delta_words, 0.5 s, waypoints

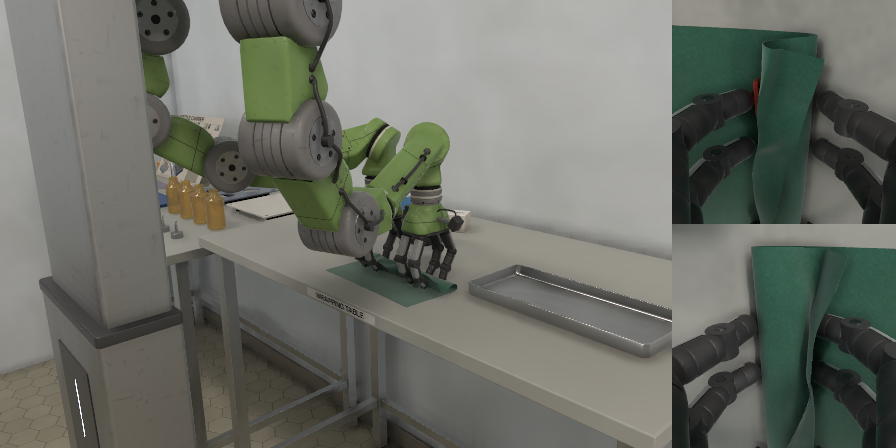R 159 426 1120, 1 100 0, -81 0 -59, 33, tips 18 -25 147, 18 25 146, -18 25 146, -18 -25 146. L 78 426 1229, 0 100 0, 81 0 59, 40, tips 18 28 147, 18 -28 147, -18 -28 147, -18 28 147. Base. Camera 1321, -1 27 96, 100 4 0

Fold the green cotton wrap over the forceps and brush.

R down 1 close 28t500511500i500491500m500491500r500509500 L up 1 tipaway 0 close 27t500489500i500509500m500509500r500491500 B500500500
